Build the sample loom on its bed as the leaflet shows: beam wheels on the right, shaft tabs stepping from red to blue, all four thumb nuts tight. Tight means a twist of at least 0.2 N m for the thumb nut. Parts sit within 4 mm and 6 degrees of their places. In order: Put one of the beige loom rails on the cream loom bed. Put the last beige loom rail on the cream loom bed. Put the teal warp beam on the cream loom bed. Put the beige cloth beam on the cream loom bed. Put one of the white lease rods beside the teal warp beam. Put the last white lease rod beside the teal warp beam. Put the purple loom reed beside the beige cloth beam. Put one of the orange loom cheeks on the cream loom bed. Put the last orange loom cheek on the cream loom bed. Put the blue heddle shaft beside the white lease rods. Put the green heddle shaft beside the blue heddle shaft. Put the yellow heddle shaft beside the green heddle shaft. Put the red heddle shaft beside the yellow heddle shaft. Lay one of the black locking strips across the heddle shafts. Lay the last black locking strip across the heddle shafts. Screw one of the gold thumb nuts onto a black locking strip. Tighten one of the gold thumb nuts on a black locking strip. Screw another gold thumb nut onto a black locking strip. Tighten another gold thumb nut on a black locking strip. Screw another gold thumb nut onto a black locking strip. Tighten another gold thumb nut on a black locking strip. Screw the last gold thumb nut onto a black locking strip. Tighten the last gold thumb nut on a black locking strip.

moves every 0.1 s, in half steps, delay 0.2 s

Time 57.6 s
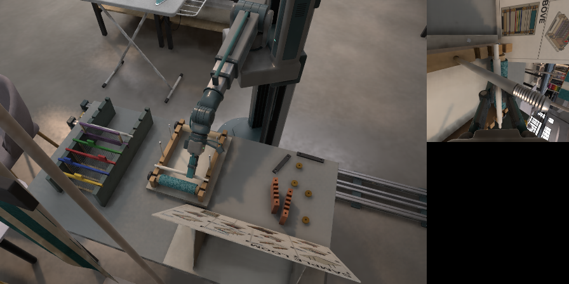C553 R479755403477571434477430432011e501710463

hold
hold
R500500500500500500500
hold
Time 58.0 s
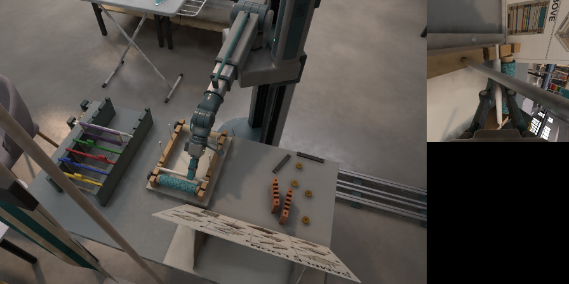C553 R478759404477571434477430433011e501713464

hold
R500500500500500500514
R500500500500500500509
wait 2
R502492504
